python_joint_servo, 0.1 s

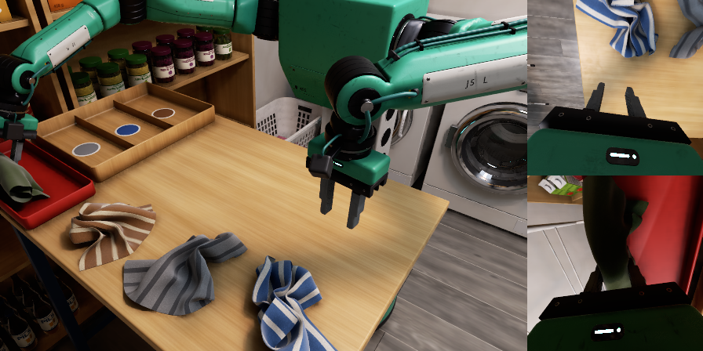R joints 104 38 -121 61 -79 51 -71, 840 -391 66, 45 0 -89, -89 -5 -45, 42. L joints 126 52 -124 105 110 -81 43, 562 308 141, -1 0 -100, -4 -100 0, 40. Torso joints 554. Base. Camera 995 529 551, -61 -54 -58, -66 75 -1
right.servo_j([1.815, 0.659, -2.111, 1.058, -1.381, 0.888, -1.241])
right.gripper.move(0.042)
left.servo_j([2.193, 0.906, -2.165, 1.833, 1.918, -1.408, 0.745])
left.gripper.move(0.040)
torso.move(0.554)
base.move(0.000, 0.000, 0.000)

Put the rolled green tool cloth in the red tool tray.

right.servo_j([1.806, 0.656, -2.111, 1.055, -1.385, 0.880, -1.238])
right.gripper.move(0.038)
